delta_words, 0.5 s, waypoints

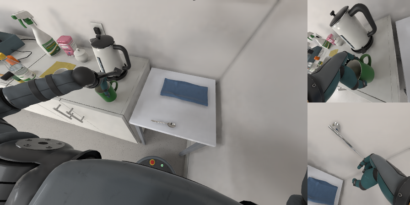R 114 86 403, 31 93 20, 37 -31 88, 22, tips 15 21 124, 15 72 125, 7 43 74, -10 41 66, -22 39 59. L -240 450 350, 0 100 0, 33 0 -94, 72, tips 15 -7 124, 21 -96 127, 4 -92 126, -13 -91 122, -27 -93 108. Camera 593, 0 86 52, 100 0 0

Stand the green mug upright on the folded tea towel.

R right 0 open 1t499500501i500500500m500500500r500500500l500500500 L up 5 tipaway 0 close 15t502461492i499510501m501515498r500501500l500500500
